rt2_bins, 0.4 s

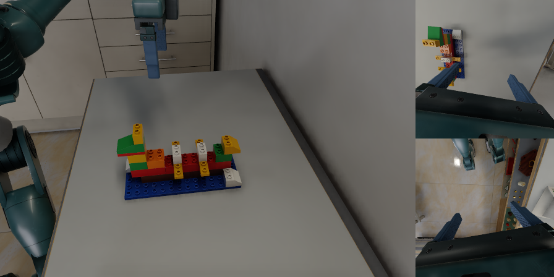R 351 -34 286, 0 0 -100, 0 100 0, 110. L 120 513 200, 1 0 -100, -91 41 -1, 110. Base. Camera 652 377 463, -68 32 -66, 41 91 2

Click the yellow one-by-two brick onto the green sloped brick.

0 128 128 128 128 128 128 0 101 146 128 128 128 121 1 128 128 128
